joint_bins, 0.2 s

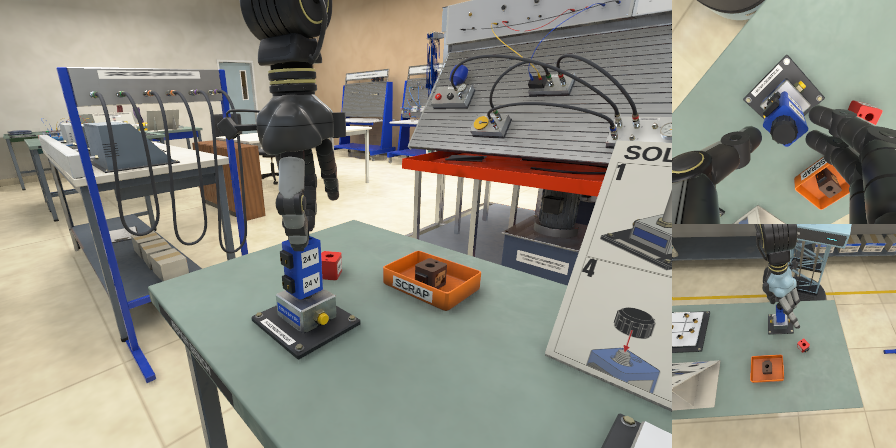R joints 40 42 56 104 -41 57 -30, 706 -4 965, 0 0 -100, 46 89 0, 49, tips 0 -37 176, 30 35 178, 0 35 178, -30 125 157. Torso joints 471. Camera 574 -483 1135, 34 88 -33, 93 -37 -4

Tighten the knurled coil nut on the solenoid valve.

136 139 145 127 113 137 66 81 128 128 128 128 128 128 128 128 128 128 128 128 128
